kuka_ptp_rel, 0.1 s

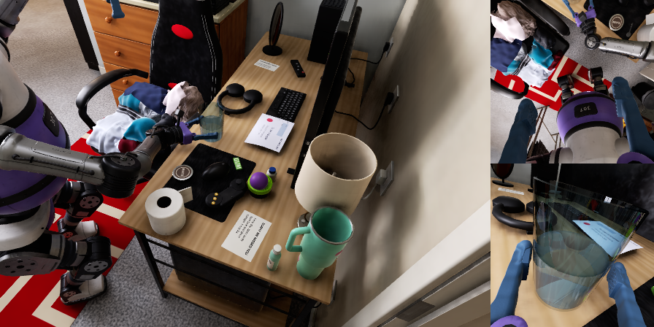R joints 67 23 -104 82 -27 -58 -66, 674 -85 52, 98 14 -13, 14 -99 0, 100. L joints 129 1 -85 56 -58 115 -116, 445 -6 493, 0 0 -100, 0 -100 0, 100. Torso joints 155. Camera 392 -928 803, 33 60 -73, 91 -42 6

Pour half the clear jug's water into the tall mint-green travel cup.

R: PTP_REL {A1 -0.05, A2 -0.43, A3 0.09, A4 -1.04, A5 -0.09, A6 0.59, A7 0.24}
